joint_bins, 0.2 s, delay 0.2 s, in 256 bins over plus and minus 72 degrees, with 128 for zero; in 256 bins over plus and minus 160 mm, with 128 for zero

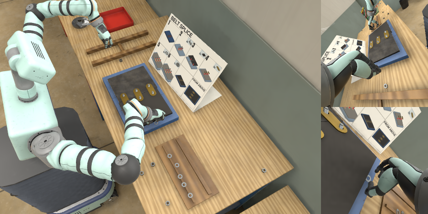R joints 112 75 -98 125 80 -76 109, 530 -192 898, 0 -1 -100, 100 -4 0, 19, tips 14 17 90, 14 61 91, 5 36 62. L joints 73 96 -41 112 145 -79 -6, 470 270 1004, -1 1 -100, -42 91 1, 0, tips 11 -40 102, 18 -37 104, 3 -41 105. Torso joints 155. Base. Camera 290 -717 1887, 25 50 -83, 90 -44 0

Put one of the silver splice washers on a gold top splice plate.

127 128 128 128 127 128 129 61 128 128 128 128 128 128 128 128 128 128 128 128 128 128 128 128 0 128 128 128 128 128 128 128 128 128 128 128 128 128
